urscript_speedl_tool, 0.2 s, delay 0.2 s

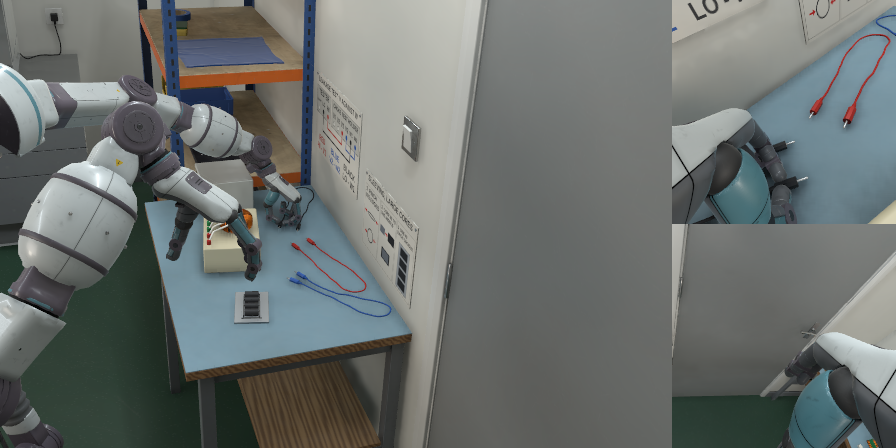R -179 670 1088, 0 100 0, 97 0 -24, 119, tips 21 -13 152, 30 130 154, 6 130 155. L -126 1171 2118, -12 97 -22, -99 -11 5, 0, tips 24 -44 133, 27 -70 135, 9 -56 79. Base. Camera 1974, 2 48 88, 100 -4 0

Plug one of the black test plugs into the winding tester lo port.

speedl(in_tool([0.000, 0.000, 0.000, 0.00, 0.00, 0.00]), a=5) # right
rq_move(0) # right
set_thumb([0.000, 0.000, 0.000]) # right
set_index([0.000, 0.000, 0.000]) # right
set_middle([0.000, 0.000, 0.000]) # right
speedl(in_tool([0.044, 0.027, -0.199, -0.16, -0.10, -0.41]), a=5) # left
rq_move(255) # left
set_thumb([0.001, 0.011, 0.005]) # left
set_index([-0.003, -0.010, 0.004]) # left
set_middle([0.000, 0.000, 0.000]) # left
set_base([0.000, 0.000, 0.00])
